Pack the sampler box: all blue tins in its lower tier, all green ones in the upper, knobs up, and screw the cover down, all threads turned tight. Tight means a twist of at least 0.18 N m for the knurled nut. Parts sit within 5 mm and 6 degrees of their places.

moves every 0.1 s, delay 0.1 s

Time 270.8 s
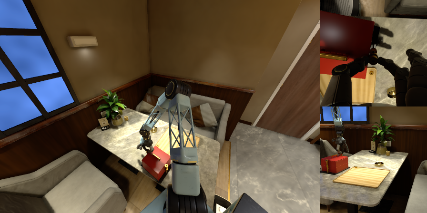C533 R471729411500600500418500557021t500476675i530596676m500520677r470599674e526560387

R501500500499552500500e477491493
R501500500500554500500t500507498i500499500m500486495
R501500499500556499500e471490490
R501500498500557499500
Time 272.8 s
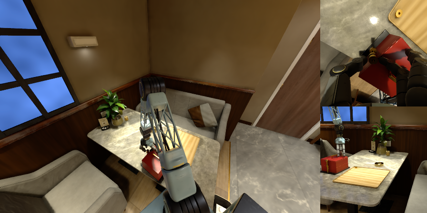C533 R473729411500600500600500505032t500470676i530596675m500526678r470597675e493551375

Ri500516490r500516490
Ri500514490r500514490
Ri500512491r500512491
Rr500509493
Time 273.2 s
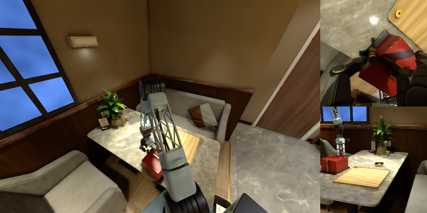C533 R473729411500600500600500505033t500470676i530617663m500527678r470617663e493551375

R500500500500499500500i500506496
R500500500500496500500r500502498
R500500500500488500500
R500499500500474500500
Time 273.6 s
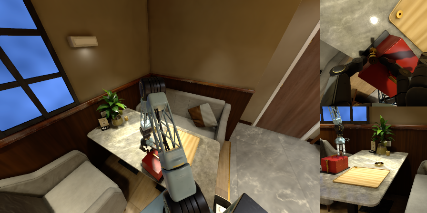C533 R473729411500600500600500510034t500470676i530624658m500527678r470624658e493551375

R500499500500460500500i500502498
R500500501500449501500e525503510
R499500501500443501500
R500500501500441500500e530505512
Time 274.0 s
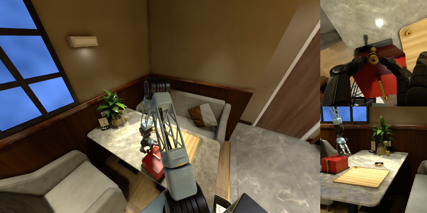C532 R473729412500600500576500565034t500470676i530623659m500527678r470624657e499552378

R499500500500441500500
R499500500500442500500
R500500500500442500500
R500500499500444500500e533510511
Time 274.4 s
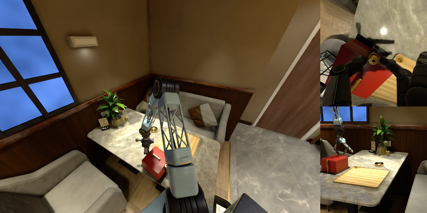C533 R472729412500600500511500599034t500470676i530623659m500527678r470624657e510554382

R500500499499446500500
R501500500499449500500
R500500500500450501500
R499500499500452501500
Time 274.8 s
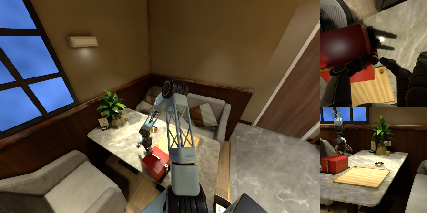C533 R472729411500600500430500572034t500470676i530623659m500527678r470624657e523559386

R500500499500453500500e525513508
R500500500500453500500
R500501500500454500500
R500500500500454500500e520513505
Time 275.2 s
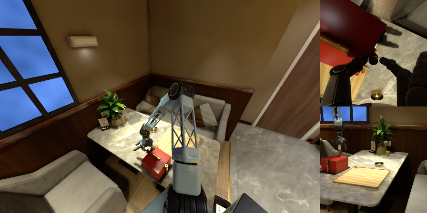C533 R472729411500600500401500510034t500470676i530623659m500527678r470624657e533564389

R500500500500455500500
R500500499500455500500e519513505
R500500499500455500500
R500500499500455500500
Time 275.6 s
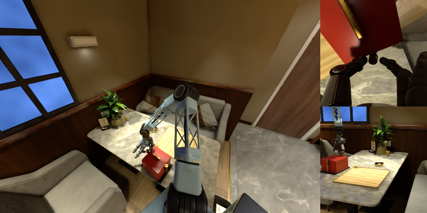C533 R472729410500600500415500447034t500470676i530623659m500527678r470624657e541568392

R500500500500456500500e515511503
R500500500500456500500t500503500i500502498m500497500
R501500500500456500500t500505500m500495500e515512503
R500500501500457500500t500505500
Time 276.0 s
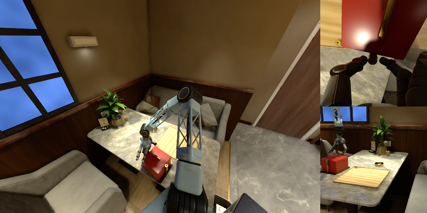C533 R472728410500600500464500407031t500472676i530623659m500526678r470624657e547573393

R500500500500470500500t500505500m500495500
R499501500500489500500t500502499i500502498m500498499r500499501
R499500500500512500500t500504498i500499500m500494498r500495504e498498500
R500500500500531500500t500508497i500496504m500489496r500493506
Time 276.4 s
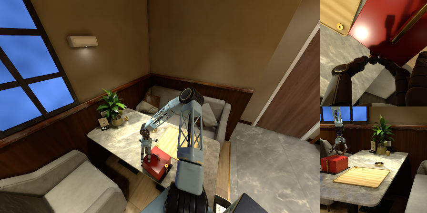C533 R472729411500600500496500400024t500474676i530622660m500522678r470624657e550576394

R500500500500541500500t500509497i500493506m500488496r500492506e490491498
R499500499500544500500t500509497i500493505m500488496r500492506
R500500499500544500500t500509497i500493505m500488496r500492506e487490497
R500500500500544500500i500493505r500492505
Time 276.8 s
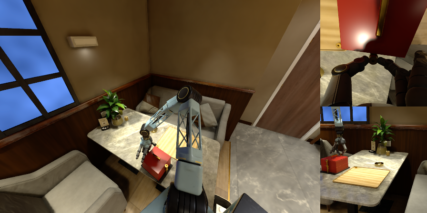C533 R472729411500600500442500419021t500476675i530613667m500520677r470615665e546573393

R499500500500544500500i500493505r500492505e486490497
R499500500500544500500r500492505
R499500500500545500500i500498501r500492505e483489496
R500500500500545500500i500501499r500492505
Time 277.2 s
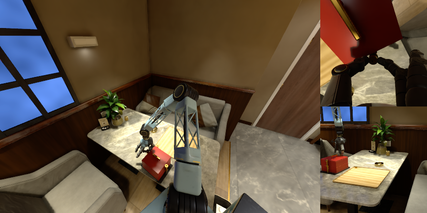C533 R472729411500600500405500469021t500476675i530606671m500520677r470605671e540568392

R500500500500546500500r500492504e481489495
R500500499500547500500i500498501
R500500499500547500500
R500500499500548500500i500496502r500498501e478489493
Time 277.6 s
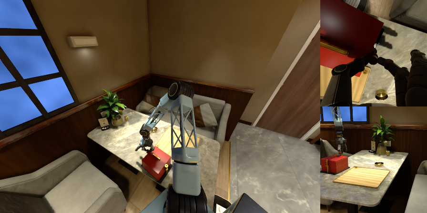C533 R472729411500600500407500536021t500476675i530606671m500520677r470596676e532563389

R500500500500549500500i500496502
R500500500499550500500
R500500499499551500500i500496502r500499500
R500500499500552500500e473490491
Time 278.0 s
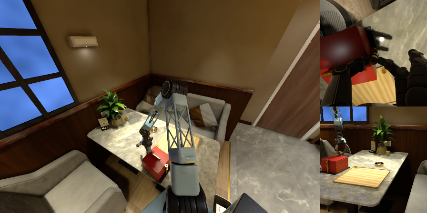C533 R472729412500600500453500588021t500476675i530602673m500520677r470595676e522558386

R500500499500554500500
R500500499500556500500i500497501
R500500499500558499500
R500500499500559499500e472494490
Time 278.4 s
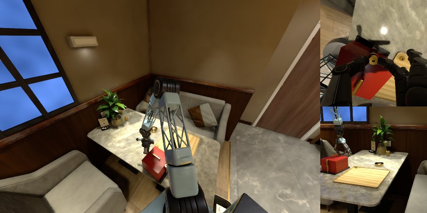C533 R472729412499600500530500596021t500476675i530598675m500520677r470594676e511554382

R500500499500559500500t500508498i500497501
R501500499500559500500
R501499499500559500500
R500499499500550500500t500505498i500500501m500492497
